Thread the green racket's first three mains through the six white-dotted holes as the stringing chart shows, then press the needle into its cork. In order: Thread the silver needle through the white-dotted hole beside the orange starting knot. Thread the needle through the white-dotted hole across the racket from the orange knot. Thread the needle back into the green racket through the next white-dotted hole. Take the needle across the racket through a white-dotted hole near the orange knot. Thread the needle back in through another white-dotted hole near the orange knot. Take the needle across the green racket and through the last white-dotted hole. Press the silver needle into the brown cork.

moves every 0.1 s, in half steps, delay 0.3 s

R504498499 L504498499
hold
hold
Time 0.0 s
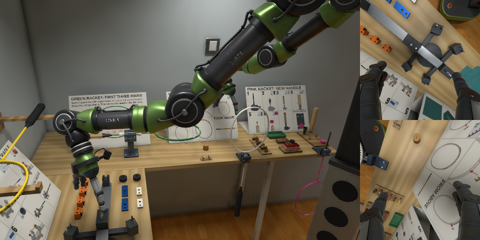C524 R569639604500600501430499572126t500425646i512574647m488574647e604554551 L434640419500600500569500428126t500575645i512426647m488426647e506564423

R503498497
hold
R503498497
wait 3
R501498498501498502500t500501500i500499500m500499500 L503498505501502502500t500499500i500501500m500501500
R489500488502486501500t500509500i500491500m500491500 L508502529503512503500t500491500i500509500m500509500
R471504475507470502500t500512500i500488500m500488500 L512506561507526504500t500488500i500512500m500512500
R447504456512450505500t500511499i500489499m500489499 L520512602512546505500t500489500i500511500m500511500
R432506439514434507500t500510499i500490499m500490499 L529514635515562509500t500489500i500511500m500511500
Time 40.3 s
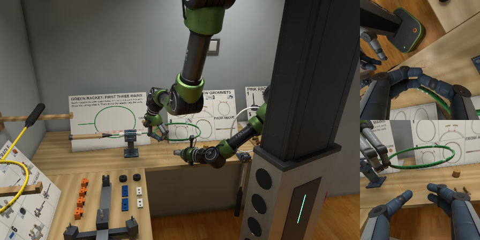C524 R509665531479540589598504521029t500476645i512522646m488522646e598582494 L480662547530594482417535544000t500504629i512496630m488495630e507579472

L503498503
hold
hold
L502498499
Li500502499m500502499
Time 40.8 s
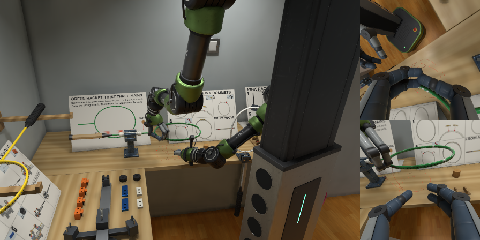C524 R509665531479540589598504521029t500476645i512522646m488522646e598582494 L481662548530594482417535544000t500504628i512496630m488495630e507578473

Lt500499499i500501499
hold
Lt500500499i500500499m500501500
Lt500504501i500496500m500497500
Lt500509501i500492500m500492500
Lt500509501i500491500m500491500
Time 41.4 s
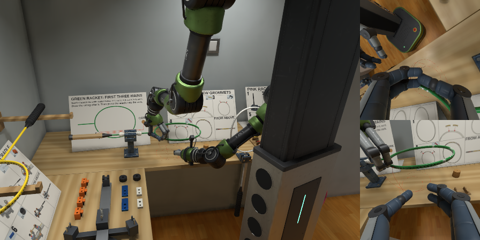C524 R509665531479540589598504521029t500476645i512522646m488522646e598582494 L481662548530594482417535544000t500505628i512496630m488495630e507578473

Lm500492500
Lm500496500
hold
hold
hold
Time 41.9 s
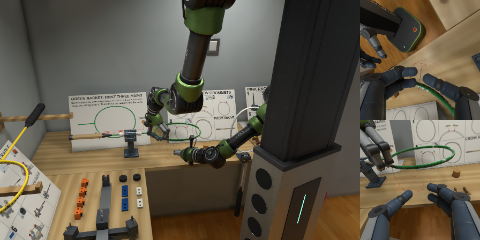C524 R509665531479540589598504521029t500476645i512522646m488522646e598582494 L481662548530594482417535544009t500514629i512487630m488487630e507578473

hold
L501496498
L500492494
L497490488
L494492483
L490494478
L489494474
L486496471
L486496471
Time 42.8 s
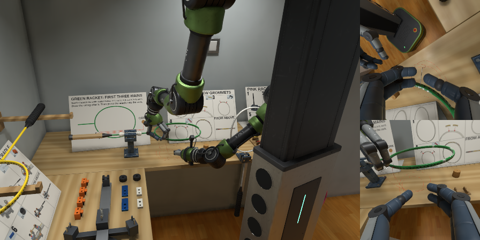C524 R510665531479540589598504521029t500476645i512522646m488522646e598582494 L480661547530594482417535544012t500515630i512486630m488486630e507579472

L483498473
L483502475
L480506480
L480512487502502499500
L482516494
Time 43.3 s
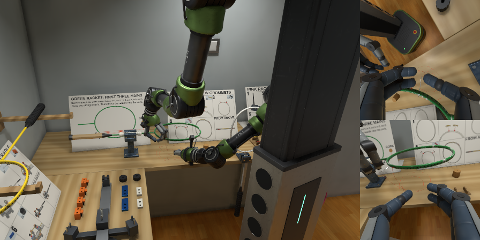C524 R509665531479540589598504521029t500476645i512522646m488522646e598582494 L478660542530594482417535544012t500515630i512486630m488486630e508580467

L484518500
L488518501502502501500
L492518500
L498514499
hold
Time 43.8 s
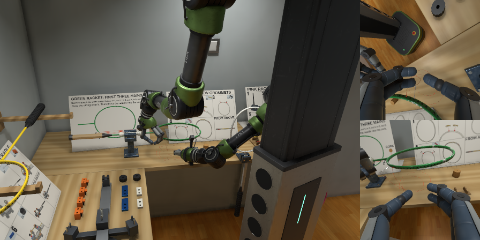C524 R509665531479540589598504521029t500476645i512522646m488522646e598582494 L474663539530594483418535545012t500515630i512486630m488486630e507580467

hold
L502500499500500500500
hold
hold
hold
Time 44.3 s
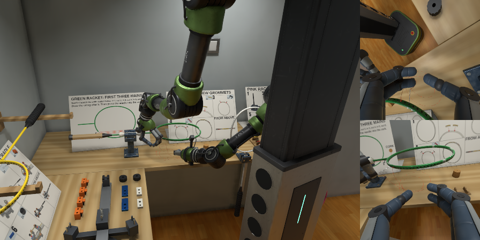C524 R509665531479540589598504521029t500476645i512522646m488522646e598582494 L472665539529594483418534546012t500515630i512486630m488486630e506580468

hold
L504500501
L505502505
L508502506
L506500509
L506500507
L506498507
L506498507
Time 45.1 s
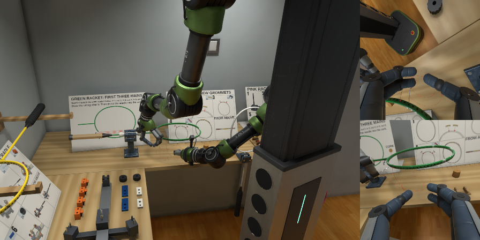C524 R509665531479540589598504521029t500476645i512522646m488522646e598582494 L473666540530594483418534546012t500515630i512486630m488486630e506580469

L506498509
L507496511
L509496510
L509498512
L509498512
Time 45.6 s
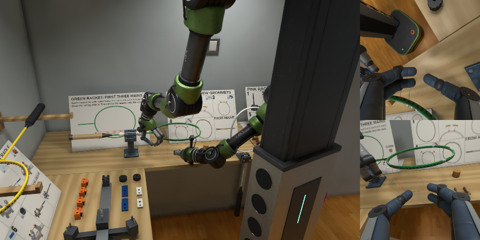C524 R509665531479540589598504521029t500476645i512522646m488522646e598582494 L474666542530594483418534546012t500515630i512486630m488486630e506579470

L509496512
L507496513
L507496513
L507498513
L509498510
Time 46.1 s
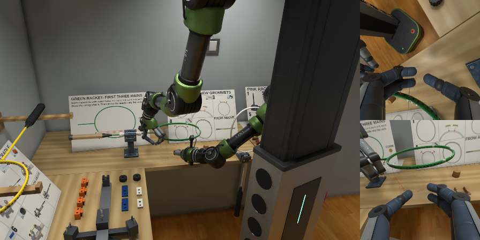C524 R509665531479540589598504521029t500476645i512522646m488522646e598582494 L475666544530594483418534546012t500515630i512486630m488486630e506579472

L509498510
L509496510
L507498513
L507498511
L507500511
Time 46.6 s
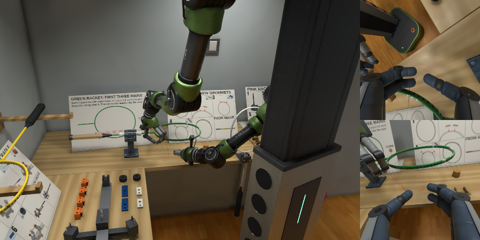C524 R509665531479540589598504521029t500476645i512522646m488522646e598582494 L476665547530594483418534546012t500515630i512486630m488486630e505578474

L506500507
L505500505
L505498503
hold
hold
